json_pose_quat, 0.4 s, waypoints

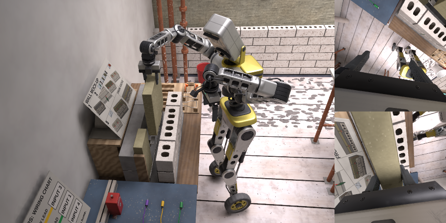R 491 -9 534, 0 0 -100, -94 34 0, 50. L 279 337 559, 0 0 -100, 0 -100 0, 110. Base. Camera 630 1298 1470, -12 -74 -66, -97 22 -8
{"right": {"position": [0.491, -0.009, 0.534], "rotation": [0.003, -0.576, 0.818, 0.000], "gripper": 0.050}, "left": {"position": [0.279, 0.337, 0.559], "rotation": [0.000, -1.000, -0.001, -0.001], "gripper": 0.110}, "base": [0.000, 0.000, 0.000]}

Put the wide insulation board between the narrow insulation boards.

{"right": {"position": [0.531, -0.024, 0.526], "rotation": [0.003, -0.576, 0.818, -0.004], "gripper": 0.040}, "left": {"position": [0.278, 0.337, 0.559]}, "base": [0.000, 0.000, 0.001]}
